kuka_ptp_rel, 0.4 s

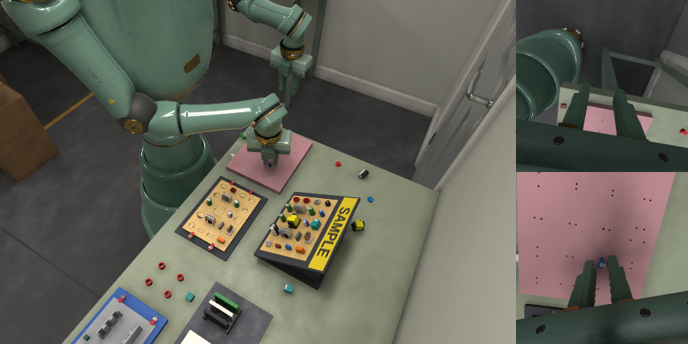R joints 17 -6 -34 78 45 -107 136, 371 9 843, -1 17 -99, 92 38 6, 17. L joints 0 27 -21 119 73 -131 -11, 301 240 907, 0 0 -100, 100 0 0, 30. Torso joints 472. Base. Camera 650 -555 1585, -30 54 -79, 86 51 1

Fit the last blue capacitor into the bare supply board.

R: PTP_REL {A1 4.61, A2 -0.77, A3 -7.94, A4 -5.20, A5 -0.78, A6 -4.18, A7 2.55}
L: PTP_REL {A1 -0.03, A2 -0.01, A3 -0.03, A4 0.04, A5 -0.06, A6 0.00, A7 0.03}
